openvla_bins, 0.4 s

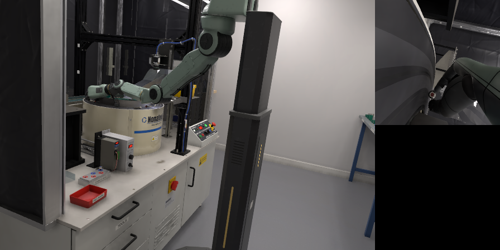R -606 -164 1842, -47 20 86, -88 -5 -47, 11, tips 20 35 149, 21 77 150, 8 53 90, -13 48 80. Base. Camera 638, 10 -97 -23

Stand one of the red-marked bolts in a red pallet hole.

127 135 118 130 93 120 25 128 128 128 128 128 128 128 128 128 128 128 128 128 128 128
